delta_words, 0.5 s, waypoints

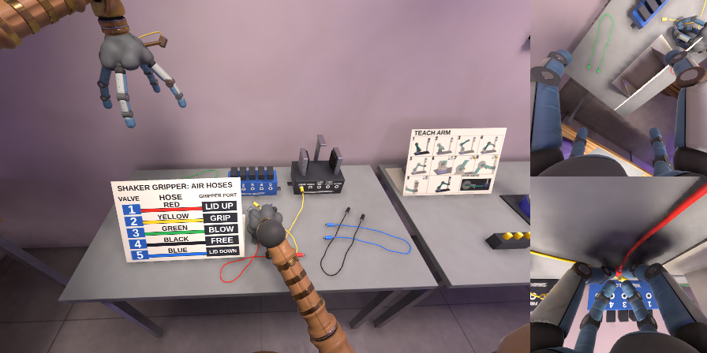R -14 756 540, -12 70 70, -78 -50 38, 20, tips 0 -19 178, 21 1 179, 0 20 179, -20 0 179. L -361 305 634, 0 100 0, 100 0 4, 195, tips 0 110 179, 110 0 179, 0 -110 179, -110 0 179. Base. Camera 782, 0 69 72, 100 0 0

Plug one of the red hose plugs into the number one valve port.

R left 1 down 4 tipaway 0 close 20t500514491i477499486m500479486r521500486 L right 0 tipaway 0 B500500500
